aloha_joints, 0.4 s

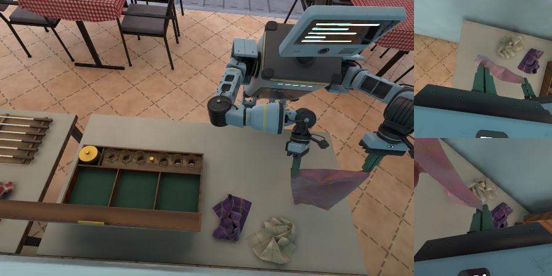R joints 124 22 -77 105 53 -94 27, 596 -49 260, 71 3 -70, 55 -64 53, 2. L joints 144 22 -78 73 86 -102 49, 614 138 388, 40 1 -92, -2 -100 -2, 2. Torso joints 371. Base. Camera 918 -418 1022, -50 3 -86, -5 100 6
[2.509, 0.386, -1.363, 1.277, 1.509, -1.785, 0.857, 0.01, 2.162, 0.381, -1.339, 1.830, 0.922, -1.639, 0.468, 0.02, 0.371, 0.000, 0.000, 0.000]

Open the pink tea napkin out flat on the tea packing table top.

[2.510, 0.403, -1.391, 1.299, 1.523, -1.744, 0.589, 0.00, 2.198, 0.409, -1.321, 1.784, 1.020, -1.623, 0.280, 0.00, 0.371, 0.000, 0.000, 0.000]
